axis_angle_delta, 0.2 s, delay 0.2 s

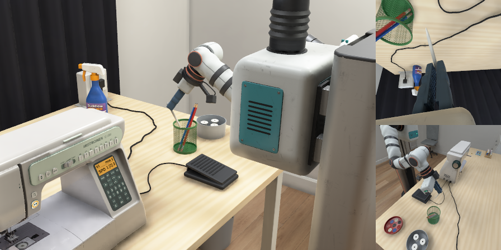R 551 -316 196, 55 14 -82, -35 93 -8, 7. Camera -267 721 699, 54 -74 -40, -81 -59 0

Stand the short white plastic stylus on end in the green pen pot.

position: 3.9 -7.0 0.9; rotation: 0.25 -0.97 0.06 14.0; gripper: 0.0
